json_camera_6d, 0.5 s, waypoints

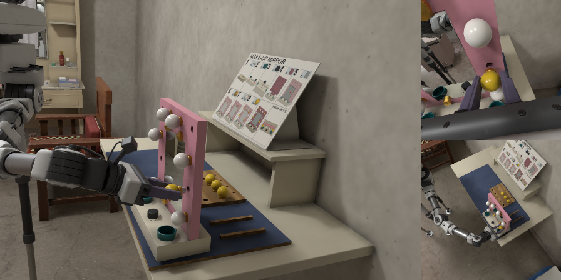R -87 113 781, 82 27 50, 43 29 -85, 32. Base. Camera 501, 7 -96 -28
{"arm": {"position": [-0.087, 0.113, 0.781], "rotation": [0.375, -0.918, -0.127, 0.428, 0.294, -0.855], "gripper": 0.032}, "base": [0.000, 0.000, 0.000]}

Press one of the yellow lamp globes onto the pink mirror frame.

{"arm": {"position": [-0.069, 0.112, 0.789], "rotation": [0.375, -0.919, -0.124, 0.432, 0.292, -0.853], "gripper": 0.024}, "base": [0.000, 0.001, 0.000]}
